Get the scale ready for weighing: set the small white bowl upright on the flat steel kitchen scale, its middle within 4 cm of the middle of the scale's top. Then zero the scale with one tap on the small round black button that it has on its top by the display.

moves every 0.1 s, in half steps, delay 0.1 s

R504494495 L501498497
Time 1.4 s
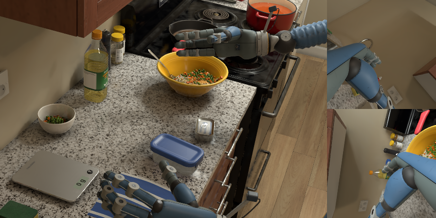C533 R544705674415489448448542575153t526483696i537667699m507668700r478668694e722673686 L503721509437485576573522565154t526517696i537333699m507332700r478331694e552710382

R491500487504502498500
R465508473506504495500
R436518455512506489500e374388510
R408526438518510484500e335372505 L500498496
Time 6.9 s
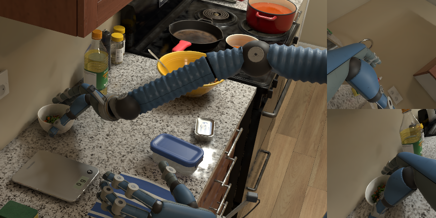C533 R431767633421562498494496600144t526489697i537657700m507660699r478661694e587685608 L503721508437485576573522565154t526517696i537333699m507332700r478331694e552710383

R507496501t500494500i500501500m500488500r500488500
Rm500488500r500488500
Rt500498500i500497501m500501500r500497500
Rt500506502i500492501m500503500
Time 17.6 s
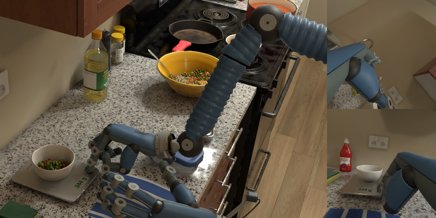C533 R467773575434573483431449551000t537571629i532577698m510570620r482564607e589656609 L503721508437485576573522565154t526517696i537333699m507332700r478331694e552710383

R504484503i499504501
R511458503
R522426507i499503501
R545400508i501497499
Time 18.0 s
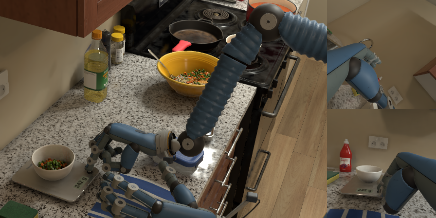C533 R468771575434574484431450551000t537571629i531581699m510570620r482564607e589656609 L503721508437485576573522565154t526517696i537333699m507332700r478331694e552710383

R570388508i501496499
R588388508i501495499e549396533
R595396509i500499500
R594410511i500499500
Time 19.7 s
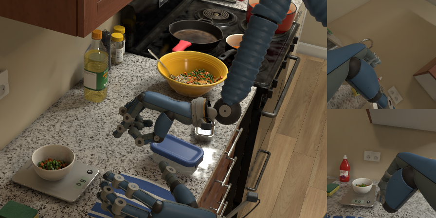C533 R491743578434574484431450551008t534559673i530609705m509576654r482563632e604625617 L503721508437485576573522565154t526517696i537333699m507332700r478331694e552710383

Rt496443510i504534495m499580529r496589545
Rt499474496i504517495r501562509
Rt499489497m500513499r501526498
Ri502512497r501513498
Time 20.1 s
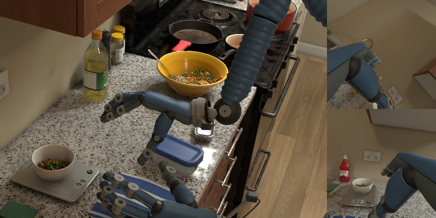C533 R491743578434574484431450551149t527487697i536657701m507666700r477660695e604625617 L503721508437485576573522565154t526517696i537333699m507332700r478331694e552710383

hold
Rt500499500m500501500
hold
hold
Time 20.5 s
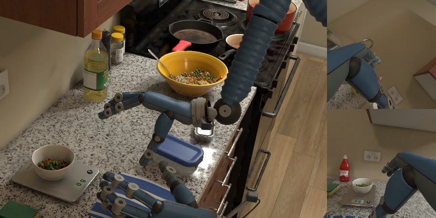C533 R491743578435574484430450551153t526482696i537667698m507668699r478668694e604625617 L503721508437485576573522565154t526517696i537333699m507332700r478331694e552710383

hold
hold
hold
hold
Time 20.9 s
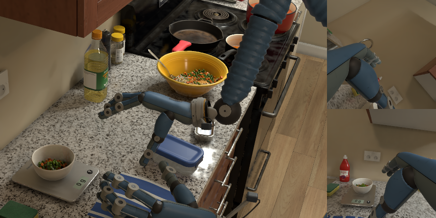C533 R491743578435574484430450551153t526482696i537667698m507668699r478668694e604625617 L503721508437485576573522565154t526517696i537333699m507332700r478331694e552710383

hold
hold
hold
hold
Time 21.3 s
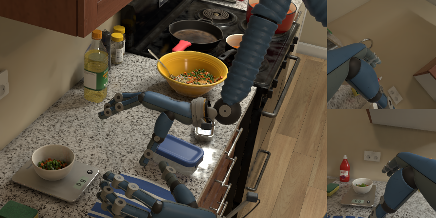C533 R491743578435574484430450551153t526482696i537667698m507668699r478668694e604625617 L503721508437485576573522565154t526517696i537333699m507332700r478331694e552710383

done
